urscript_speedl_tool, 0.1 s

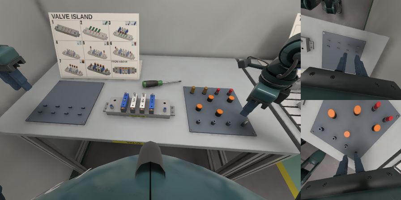R 319 339 261, 0 100 0, 70 0 72, 19. L -410 274 307, 0 100 0, -100 0 7, 24. Base. Head 0 48. Camera 429, 0 74 67, 100 0 0

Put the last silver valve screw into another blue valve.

speedl(in_tool([-0.085, 0.029, 0.068, 0.00, 0.04, -1.41]), a=5) # right
rq_move(210) # right
speedl(in_tool([0.000, 0.000, 0.000, 0.00, 0.00, 0.00]), a=5) # left
rq_move(199) # left
set_base([0.000, 0.000, 0.00])
set_head([0.00, 0.00])
